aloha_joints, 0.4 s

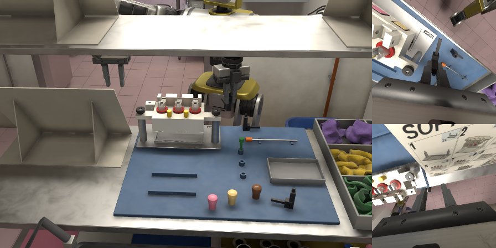R joints 119 37 -109 83 -67 92 23, 493 -205 1111, 0 0 -100, 34 -94 0, 36. L joints 122 42 -111 130 -75 77 -56, 332 136 1036, 8 2 -100, -67 74 -4, 13. Torso joints 430. Base. Camera 1380 448 1637, -77 -35 -54, -40 91 -2
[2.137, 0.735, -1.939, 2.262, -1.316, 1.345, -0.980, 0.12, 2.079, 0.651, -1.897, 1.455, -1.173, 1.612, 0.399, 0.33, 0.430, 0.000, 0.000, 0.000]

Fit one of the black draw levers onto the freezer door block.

[2.202, 0.727, -1.926, 2.217, -1.202, 1.375, -0.774, 0.00, 2.078, 0.652, -1.897, 1.458, -1.174, 1.611, 0.400, 0.33, 0.431, 0.000, 0.000, 0.000]
